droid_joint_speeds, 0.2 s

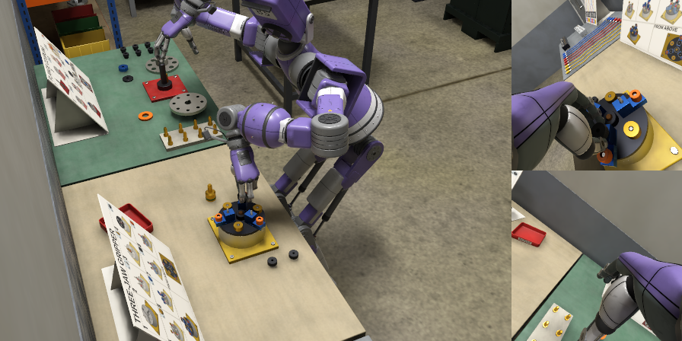R joints 132 47 -51 125 -94 116 -110, 422 -156 331, 0 0 -100, 100 0 0, 96, tips 15 -12 123, 21 106 124, 4 106 125, -13 107 122. L joints 145 63 -114 127 75 -112 143, 423 325 120, 0 -1 -100, -9 -100 1, 18, tips 14 -30 124, 24 -63 125, 6 -62 124, -11 -43 56. Torso joints 356. Base. Camera 887 1447 1211, -32 -70 -64, -90 43 -2

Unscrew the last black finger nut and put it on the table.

[0.00, 0.00, 0.00, 0.00, 0.00, 0.00, 0.00, 0.00, 0.000, 0.000, 0.000, 0.000, 0.000, 0.000, 0.000, 0.000, 0.000, 0.000, 0.000, 0.000, -0.01, -0.10, -0.01, -0.12, 0.15, -0.07, 0.20, 0.97, 0.000, 0.000, 0.000, 0.000, 0.000, 0.000, 0.000, 0.000, 0.000, 0.000, 0.000, 0.000, 0.000, 0.000, 0.000, 0.00]
